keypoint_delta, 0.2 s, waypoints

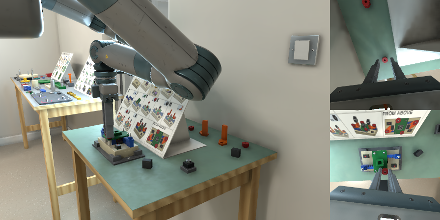R -186 286 800, -1 100 0, 40 0 -92, 23. L -16 325 1210, 0 100 0, -86 0 -51, 40. Base. Camera 367, 0 25 97, 100 0 0

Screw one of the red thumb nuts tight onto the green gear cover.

R500500500487499509516499490 L500500500 B500500500
